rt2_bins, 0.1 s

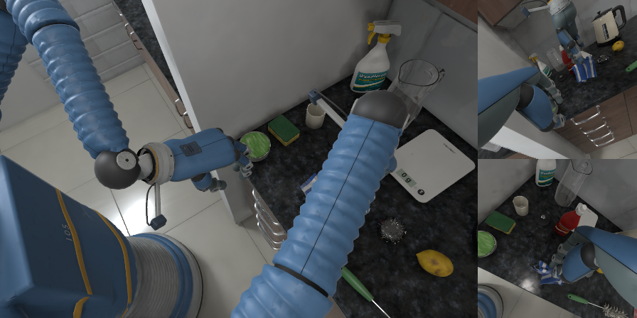R 786 -284 153, -47 -1 -88, 88 0 -47, 0, tips 26 61 199, 42 82 200, 13 83 200, -18 69 90. L 583 -116 148, 21 1 -98, -98 -3 -21, 36, tips 27 -44 198, 42 -106 199, 11 -106 200, -18 -65 106. Camera 488 -458 865, 17 46 -87, 85 -52 -10

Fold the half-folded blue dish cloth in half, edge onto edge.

0 127 128 122 128 134 128 255 128 128 128 128 128 128 128 128 128 128 128 128 128 128 128 128 128 128 195 128 128 128 128 128 128 128 128 128 128 128 128
